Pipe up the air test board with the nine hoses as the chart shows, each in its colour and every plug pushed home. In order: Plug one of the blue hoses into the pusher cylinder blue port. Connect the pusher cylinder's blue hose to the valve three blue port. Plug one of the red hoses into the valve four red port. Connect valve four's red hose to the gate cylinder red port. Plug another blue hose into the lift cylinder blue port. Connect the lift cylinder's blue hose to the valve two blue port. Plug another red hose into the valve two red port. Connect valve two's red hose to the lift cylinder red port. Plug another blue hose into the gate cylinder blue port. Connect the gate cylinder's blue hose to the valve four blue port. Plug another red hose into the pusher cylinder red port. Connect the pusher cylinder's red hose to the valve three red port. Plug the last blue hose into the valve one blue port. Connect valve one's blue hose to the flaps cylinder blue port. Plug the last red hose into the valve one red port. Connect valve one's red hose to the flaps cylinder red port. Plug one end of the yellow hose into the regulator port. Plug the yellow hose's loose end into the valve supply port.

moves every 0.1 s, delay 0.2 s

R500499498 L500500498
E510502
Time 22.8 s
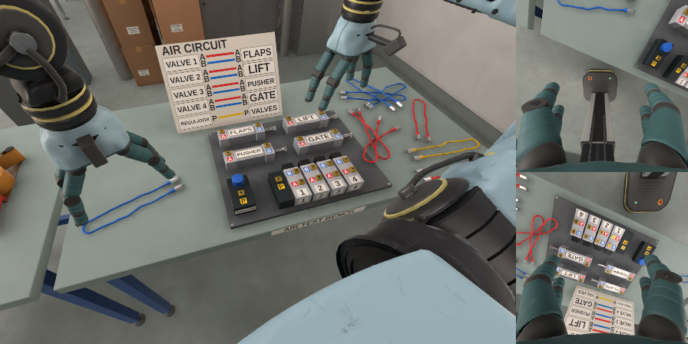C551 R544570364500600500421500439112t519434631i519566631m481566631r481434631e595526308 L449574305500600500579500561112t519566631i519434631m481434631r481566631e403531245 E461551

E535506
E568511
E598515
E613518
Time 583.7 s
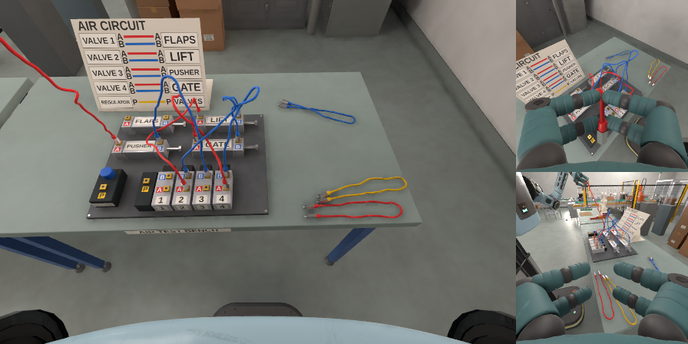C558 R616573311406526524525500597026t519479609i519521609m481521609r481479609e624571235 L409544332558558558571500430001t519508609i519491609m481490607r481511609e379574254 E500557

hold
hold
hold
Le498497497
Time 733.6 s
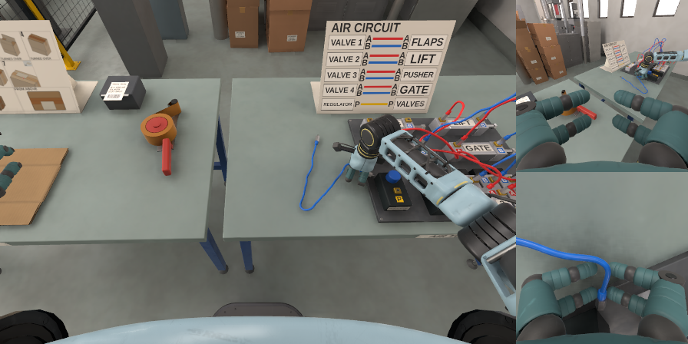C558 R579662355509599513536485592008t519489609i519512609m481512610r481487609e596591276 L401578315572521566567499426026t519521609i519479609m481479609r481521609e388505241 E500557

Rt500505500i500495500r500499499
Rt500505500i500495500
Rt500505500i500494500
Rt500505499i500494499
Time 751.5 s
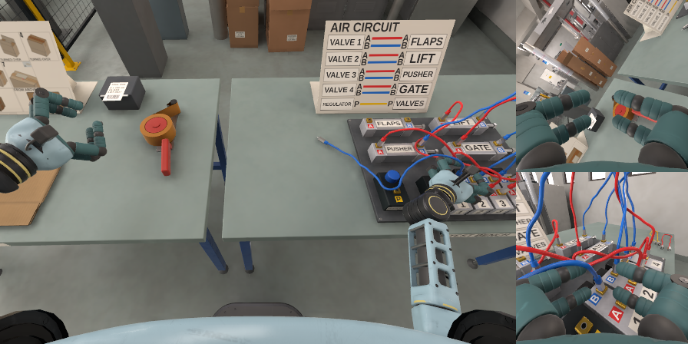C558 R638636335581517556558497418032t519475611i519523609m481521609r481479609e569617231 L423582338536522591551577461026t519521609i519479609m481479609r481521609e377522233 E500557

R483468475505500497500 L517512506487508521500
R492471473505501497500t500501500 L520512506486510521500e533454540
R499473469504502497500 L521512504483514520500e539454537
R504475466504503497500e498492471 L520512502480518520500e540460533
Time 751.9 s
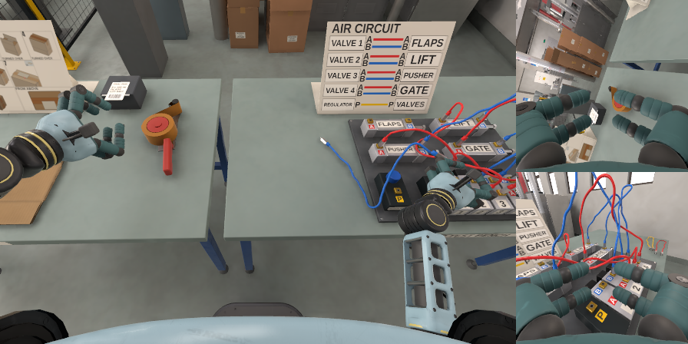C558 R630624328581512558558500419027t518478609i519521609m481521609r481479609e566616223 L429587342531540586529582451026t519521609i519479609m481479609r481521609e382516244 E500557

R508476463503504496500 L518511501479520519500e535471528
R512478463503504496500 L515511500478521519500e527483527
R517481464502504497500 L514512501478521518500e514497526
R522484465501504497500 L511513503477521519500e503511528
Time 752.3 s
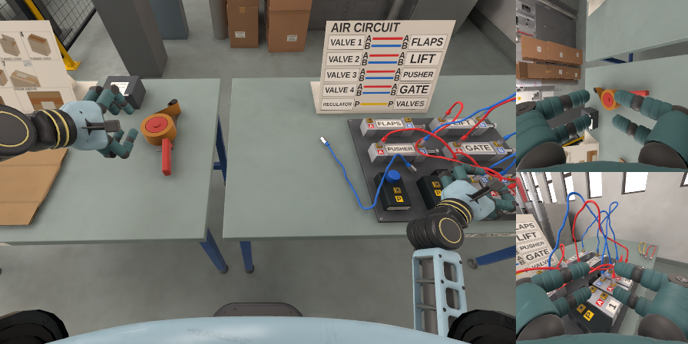C558 R630615317582507556556501417027t518479609i519521609m481521609r481479609e563613212 L435592342533565569499573432026t519521609i519479609m481479609r481521609e394502256 E500557

R526486467501504497500 L510513504478520519500e498519530
R529487468501504497500 L510512504479520519500e500522534
R531488469501504497500 L510512503481519519500e506521537
R532489470501504498500 L510512502482518519500e512519538
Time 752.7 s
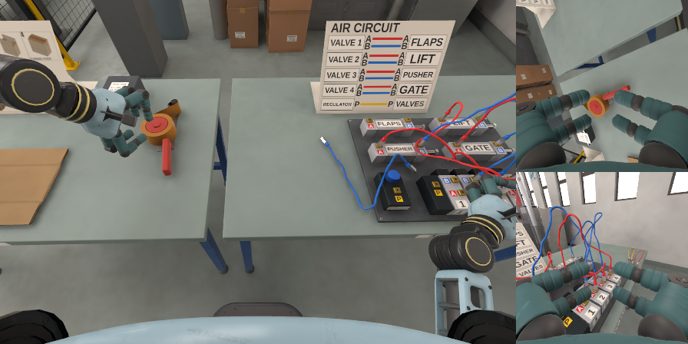C558 R636609305585504553553501415027t518479609i519521609m481521609r481479609e564609204 L440597343530587540465549420026t519521609i519478609m481479609r481521609e398503266 E500557

R531490471 L509510501484516517500e516517535
R530491474500503499500 L508508501486513515500e517515531
R527492476500503499500 L507506500488511513500e517513527
R523493480500503499500 L506505500490510512500e517511523
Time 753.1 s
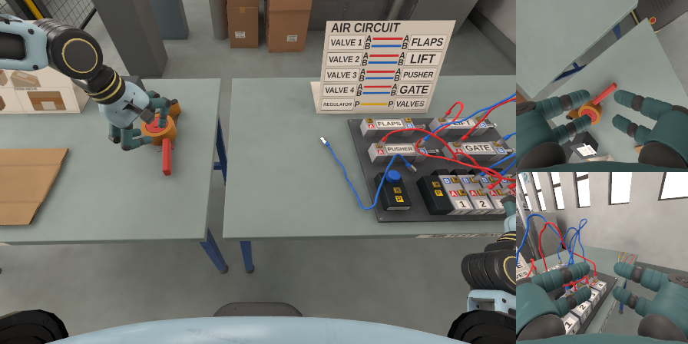C558 R647605294587501550550500413027t518479609i519521609m481521609r481479609e567605198 L443602344514598515440520423026t519521609i519478609m481479609r481521609e401510278 E500557

R515495486 L503503499493507508500
hold
R502499497 L500500499
hold
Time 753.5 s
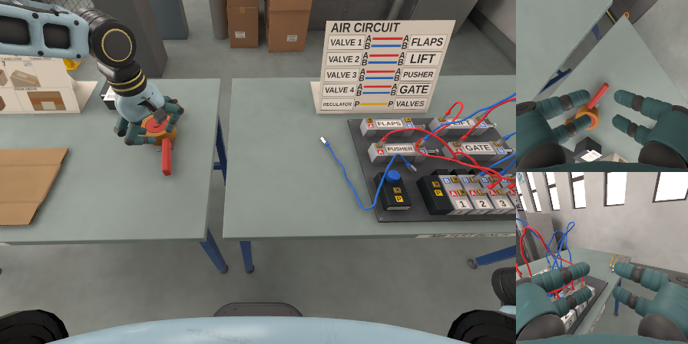C558 R655603287588501547547500412027t518479609i519521609m481521609r481479609e569602194 L445604344501600501429501430026t519521609i519478609m481479609r481521609e406514286 E500557

hold
hold
L499499499
L492496500501499501500
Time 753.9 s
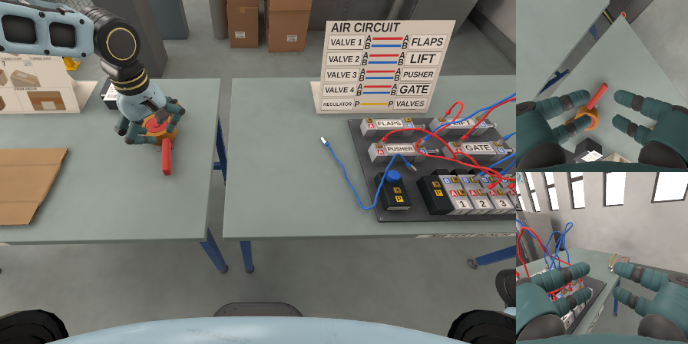C558 R656603287588500547547499412027t518479609i519521609m481521609r481479609e570602194 L445604344500600500429500430026t519521609i519478609m481479609r481521609e407514287 E500557

L481491501502497502500
L466484503503494503500
L450477502503491504500
L436472500504488504500e477491471
L425468494504485504500e474491464
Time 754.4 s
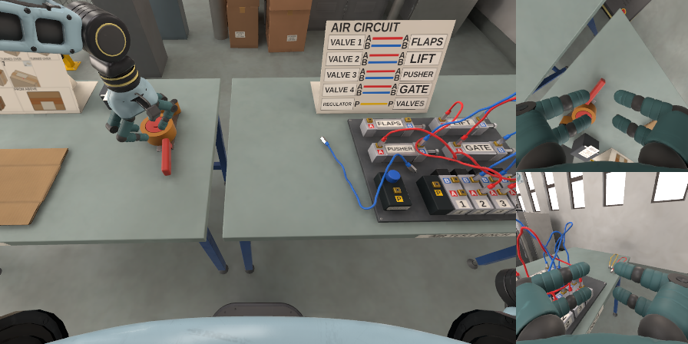C558 R656603287588500547547499412027t518479609i519521609m481521609r481479609e569602194 L439601344498600502431500428026t519521609i519478609m481479609r481521609e404513284 E500557

L417467487504482503500e470495457
L414470477503481501500e466502451
L415476467502481499500
L422487459500481496500
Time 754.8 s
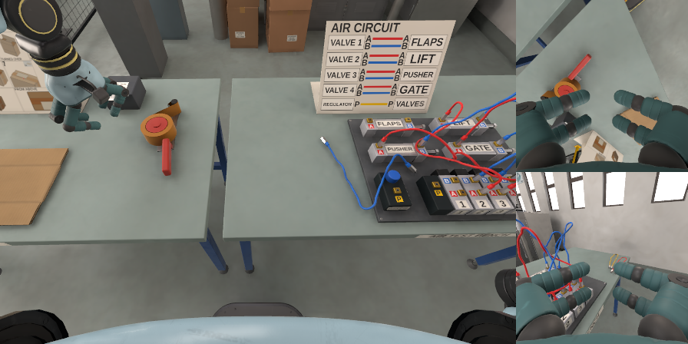C558 R656603287588500547547499412027t518479609i519521609m481521609r481479609e569602194 L415591344494600506443502418026t519521609i519479609m481479609r481521609e395511272 E500557

L435500455498483492500
L452514454496487488500e470542456
L472526458494491485500e474551465
L494536467493497483500e478562477
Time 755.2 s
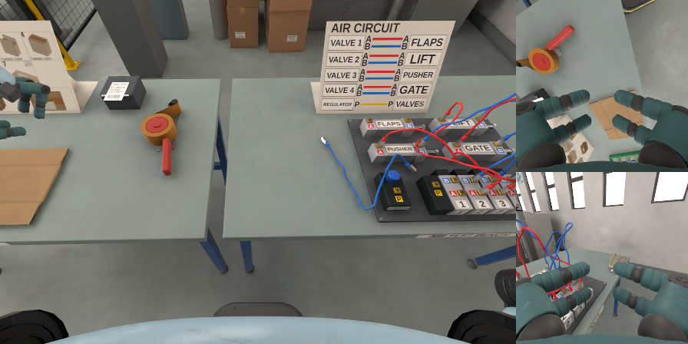C558 R656603287588500547547499412027t518479609i519521609m481521609r481479609e570602195 L388585332499600507463506407026t519521609i519478609m481479609r481521609e382517254 E500557

L514540478493504483500e484565491
L529541492495511484500e490563505
L537537506498517488500e496559517
L541531518501521493500e502552527
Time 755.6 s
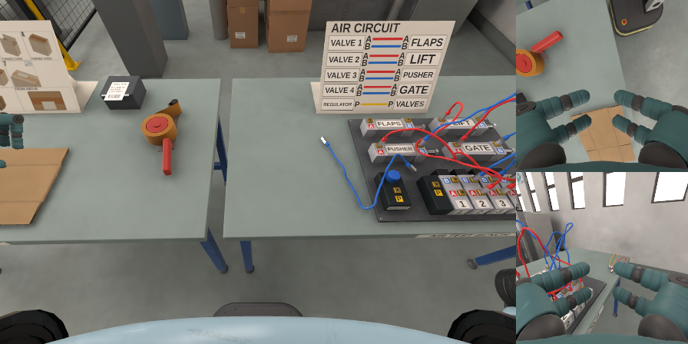C558 R656603287588500547547499412027t518479609i519521609m481521609r481479609e570602195 L382596321518598501470507405026t519521609i519478609m481479609r481521609e374536244 E500557

L543524526503525497500e506538533
L545516530505527500500e510527540
L545508532506528503500e512515542
L543500532507528506500e514508542
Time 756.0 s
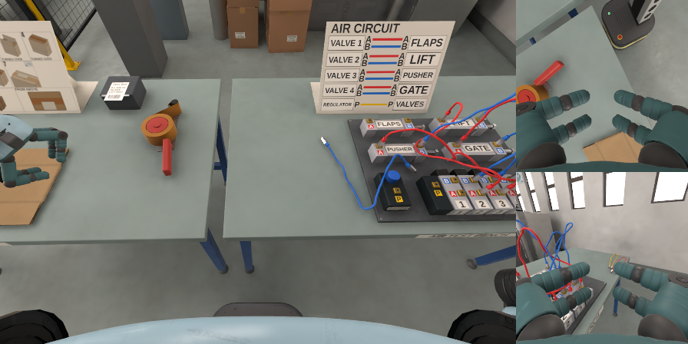C558 R656603287588500547547499412027t518479609i519521609m481521609r481479609e570602195 L395608324529596495450510414026t519521609i519478609m481479609r481521609e374555251 E500557

L539494531508526508500e515500541
L535490529507524510500e515492537
L529487525507522511500e515488534
L523485522506519511500e514488528
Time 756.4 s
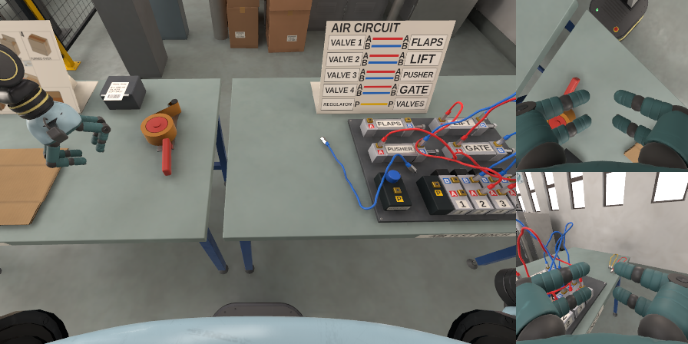C558 R656603287588500547547499412027t518479609i519521609m481521609r481479609e570602195 L410609335522597493424512436026t519521609i519478609m481479609r481521609e378559265 E500557

L518485518506516511500e512486523
L513487514505513509500e510486518
L509489510504510507500
L505492506503506505500
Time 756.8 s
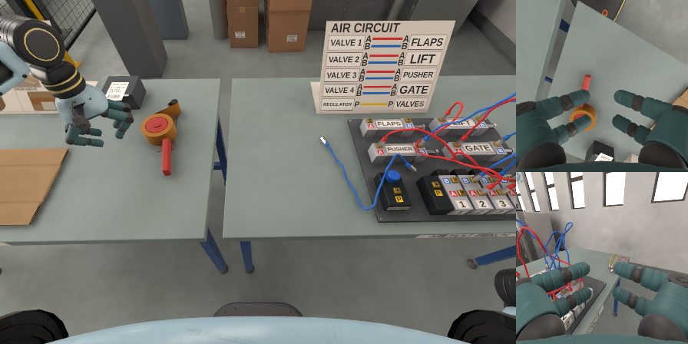C558 R656603287588500547547499412027t518479609i519521609m481521609r481479609e569602195 L419605344507600496410505457026t519521609i519478609m481479609r481521609e383555276 E500557

L503496503
hold
hold
L500499499500500500500
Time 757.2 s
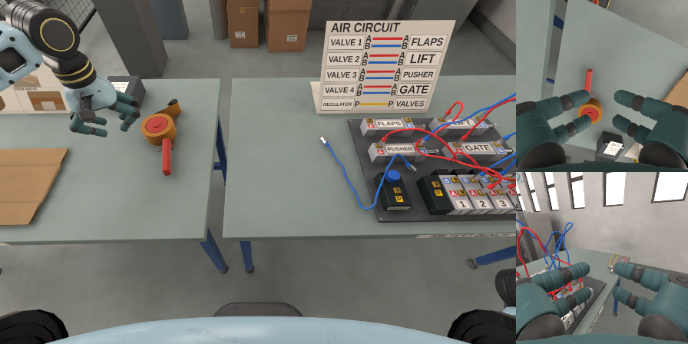C558 R656603287588500547547499412027t518479609i519521609m481521609r481479609e569602195 L421602347500600500406500466026t519521609i519478609m481479609r481521609e385552279 E500557

hold
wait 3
B501497500
B502492500
B503485500
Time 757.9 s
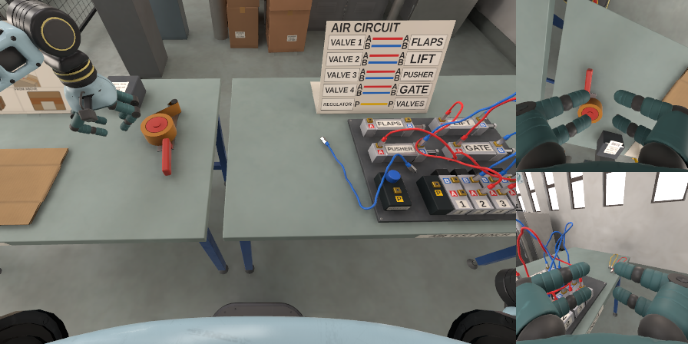C558 R656603287588500547547499412027t518479609i519521609m481521609r481479609e569602195 L421602347500600500406500466026t519521609i519478609m481479609r481521609e386552279 E500557

B505478500
B507471499
B509464499
B510458500
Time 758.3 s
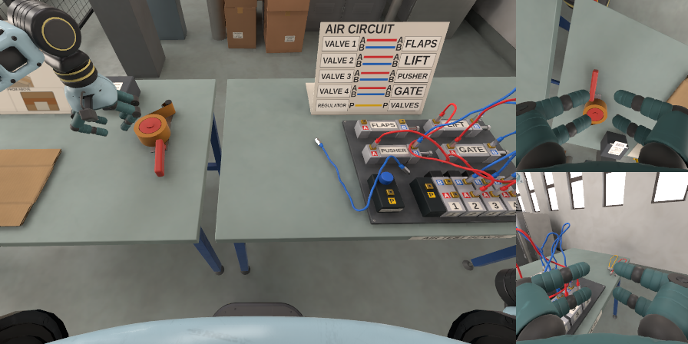C558 R656603287588500547547499412027t518479609i519521609m481521609r481479609e569602195 L421602347500600500406500466026t519521609i519478609m481479609r481521609e385552279 E500557

B511453500
B512448499
B513444499
B514440499
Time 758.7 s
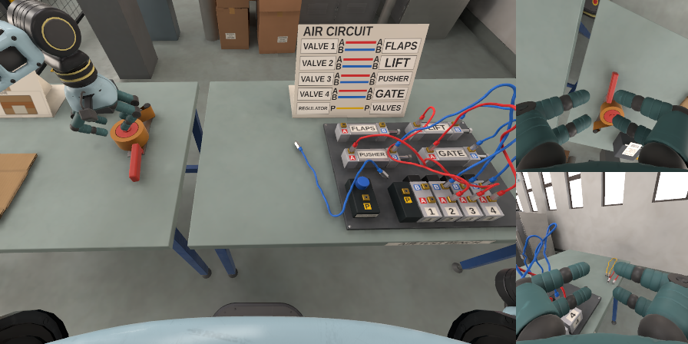C558 R656603287588500547547499412027t518479609i519521609m481521609r481479609e567602194 L421602347500600500406500466026t519521609i519478609m481479609r481521609e383552279 E500557

B515437499
B516434499
B516433500
B516432500
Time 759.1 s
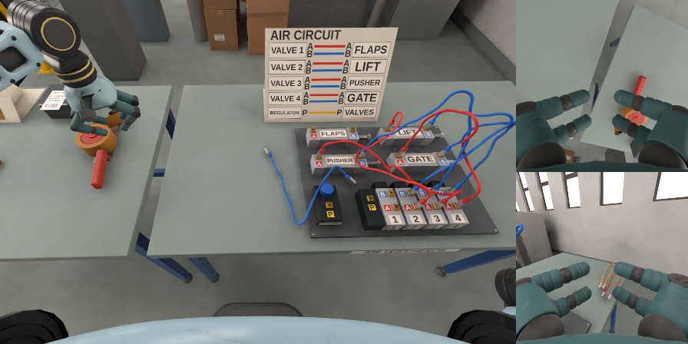C558 R656603287588500547547499412027t518479609i519521609m481521609r481479609e566602194 L421602347500600500406500466026t519521609i519478609m481479609r481521609e382552278 E500557

B516431499
B516431499
B516432499
B516434499
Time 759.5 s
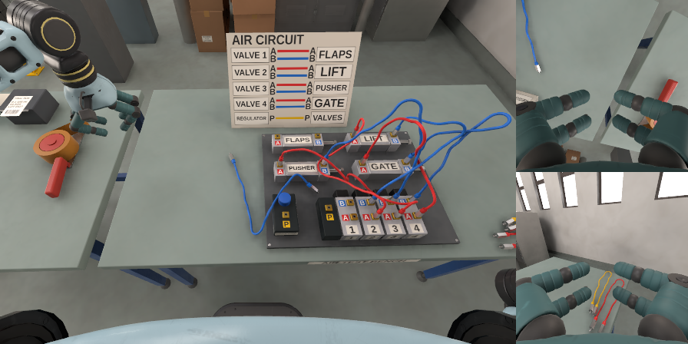C558 R656603287588500547547499412027t518479609i519521609m481521609r481479609e566602194 L421602347500600500406500466026t519521609i519478609m481479609r481521609e382552278 E500557

B515437499
B514441499
B513445499
B512449500
